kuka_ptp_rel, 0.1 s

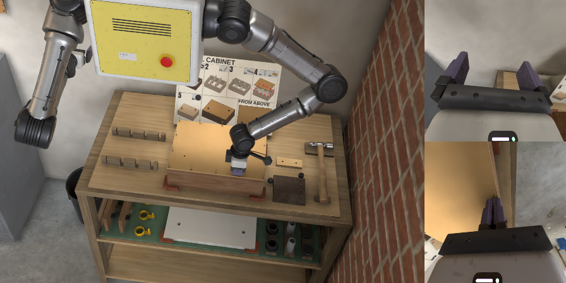R joints 11 62 -117 121 -15 -61 20, -38 -305 149, 0 -1 -100, -100 0 0, 2. L joints -54 7 18 140 36 -12 158, 249 342 391, 97 5 -22, 3 -100 -8, 94. Torso joints 612. Base. Camera -1106 -267 1416, 69 4 -73, 11 -99 5

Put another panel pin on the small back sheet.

R: PTP_REL {A1 0.02, A2 0.23, A3 -0.03, A4 0.17, A5 -0.15, A6 0.30, A7 0.00}
R: GRIP(16.9)
